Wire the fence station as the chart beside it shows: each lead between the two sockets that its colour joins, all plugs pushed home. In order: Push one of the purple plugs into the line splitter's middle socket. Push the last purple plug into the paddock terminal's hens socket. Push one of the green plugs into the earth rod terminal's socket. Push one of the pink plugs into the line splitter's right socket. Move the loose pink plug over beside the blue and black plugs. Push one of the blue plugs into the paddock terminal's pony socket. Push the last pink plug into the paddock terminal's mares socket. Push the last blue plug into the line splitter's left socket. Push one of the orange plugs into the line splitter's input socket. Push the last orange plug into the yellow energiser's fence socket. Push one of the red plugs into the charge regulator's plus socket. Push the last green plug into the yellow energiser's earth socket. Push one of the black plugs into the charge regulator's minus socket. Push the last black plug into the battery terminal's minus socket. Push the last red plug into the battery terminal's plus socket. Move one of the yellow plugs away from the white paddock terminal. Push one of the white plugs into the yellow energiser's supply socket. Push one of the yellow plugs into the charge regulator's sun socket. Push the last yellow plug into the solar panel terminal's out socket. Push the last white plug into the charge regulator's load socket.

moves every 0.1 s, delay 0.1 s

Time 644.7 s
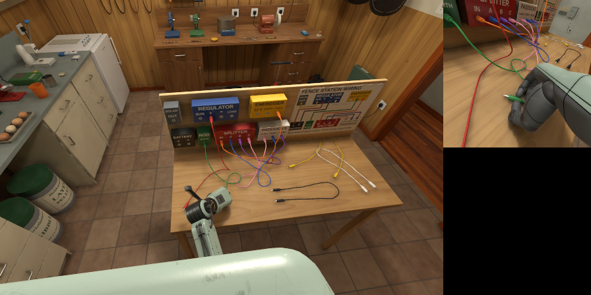C548 R490715364481591536587499549002t523539628i524569631m508553589r486549579e507669243 E583548

Rt499499500i500499500
R500503499t500501499i501498498m500500499r500500499
Rt500503498i501497497m500500496r500500496
Rt500504499i501496498
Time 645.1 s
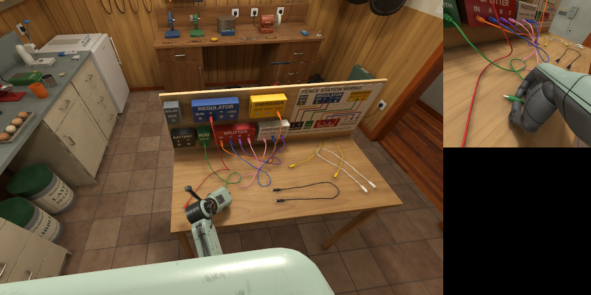C548 R490715364481591536587499549001t523540628i525568630m508553589r486549579e507669243 E583548

R500500500t500505499i501495498m500500496r500500496
R500497500m500500496r500500497
R500494500t500506498i501495498m500500496r500500497
R500492500t500504499i500496499m500500496r500501497
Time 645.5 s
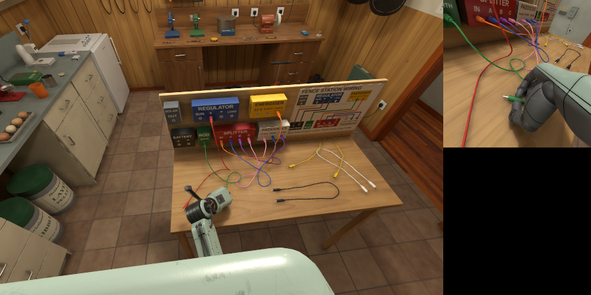C548 R490714364481591536587499549000t523541628i525567630m508553583r486549574e507669243 E583548

R500490500t500503499i500497499m500500496r500501497
R500489500
R500491500r500501498
Rr500501499
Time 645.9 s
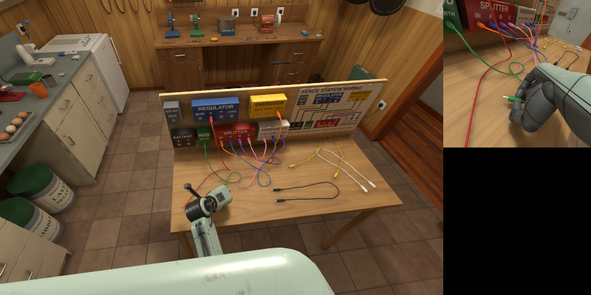C548 R490710364481591536587499549000t522541628i525567631m508553578r486550570e507669243 E583548

hold
hold
R502498500
R504496500499500500500
R507493501
